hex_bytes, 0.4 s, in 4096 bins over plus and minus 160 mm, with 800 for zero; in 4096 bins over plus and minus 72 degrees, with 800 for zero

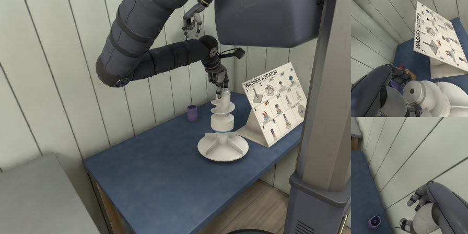R 68 124 1123, 0 100 0, -97 0 25, 16, tips 15 25 124, 15 69 125, 6 43 74, -10 40 66, -22 39 60. L 147 317 825, 1 100 1, -42 1 -91, 46, tips 17 -15 125, 25 -79 126, 5 -73 125, -10 -43 55, -22 -41 51. Base. Camera 587, -5 44 90, 99 11 0

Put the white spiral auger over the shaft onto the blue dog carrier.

800800800800800800D3880080080080080080080080080080080080080080080080280C7FD7F57F978DB2E800800800800800800800800800800800800800800800800800800
